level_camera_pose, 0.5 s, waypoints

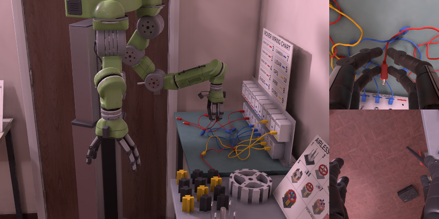R -153 622 1141, 0 100 0, 96 0 -29, 126, tips 18 -74 147, 18 74 147, -18 74 147, -18 -74 147. L 256 794 1914, 1 100 0, -23 0 97, 5, tips 18 11 147, 18 -10 146, -18 -11 147, -18 13 147. Base. Camera 918, 0 37 93, 100 -1 0
R462655535500600500596500471126t500500500i500500500m500500500r500500500 L564698729501600500477500597005t500500500i500500500m500500500r500500500 B500500500

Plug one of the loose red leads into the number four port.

R462655535500600500596500472126 L565695730500600500477500597005m500504498r500493498
